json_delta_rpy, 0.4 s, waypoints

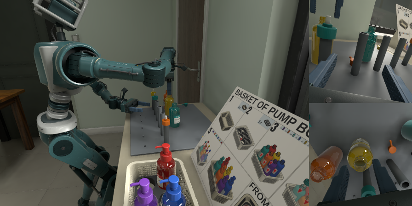R 481 -269 964, 0 0 -100, -58 -82 0, 42. L 339 -227 895, 51 -86 0, -86 -51 0, 80. Base. Camera -114 -1010 1241, 52 78 -34, 82 -57 -4

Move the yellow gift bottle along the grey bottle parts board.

{"right": {"position": {"x": -0.5, "y": -1.3, "z": -17.7}}, "left": {"position": {"x": 0.1, "y": -0.1, "z": 0.0}}}
